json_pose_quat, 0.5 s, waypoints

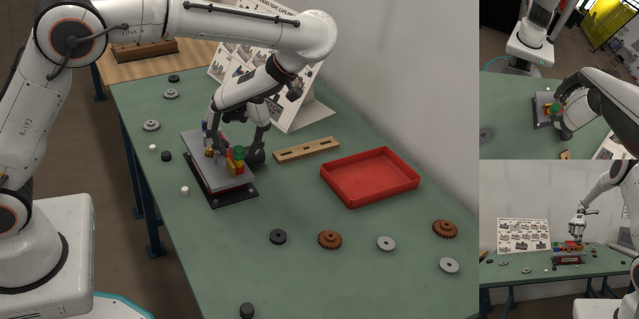R 530 94 143, 0 0 -100, -91 42 0, 45, tips 21 33 177, 33 99 178, 9 99 178, -14 58 89, -31 56 81. Base. Camera 358 -676 755, 17 75 -64, 98 -22 0
{"arm": {"position": [0.530, 0.094, 0.143], "rotation": [0.000, 0.540, -0.842, 0.000], "gripper": 0.045, "thumb": [0.021, 0.033, 0.177], "index": [0.033, 0.099, 0.178], "middle": [0.009, 0.099, 0.178], "ring": [-0.014, 0.058, 0.089], "little": [-0.031, 0.056, 0.081]}, "base": [0.000, 0.000, 0.000]}

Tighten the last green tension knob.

{"arm": {"position": [0.529, 0.094, 0.141], "rotation": [0.000, 0.693, -0.721, -0.001], "middle": [0.009, 0.099, 0.177], "ring": [-0.014, 0.057, 0.094], "little": [-0.030, 0.056, 0.084]}}
